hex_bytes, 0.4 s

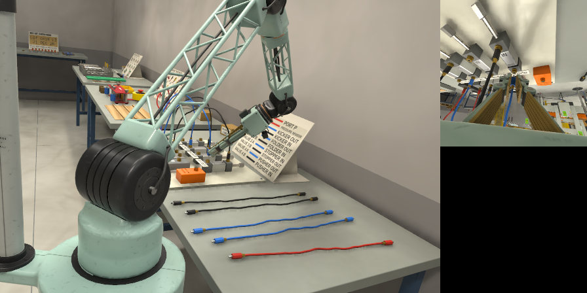R 32 426 1358, -70 71 5, -7 0 -100, 13. Base. Camera 534, 4 29 96, 99 -13 0

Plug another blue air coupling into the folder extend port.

85E7FE85E800800800FFF800800800
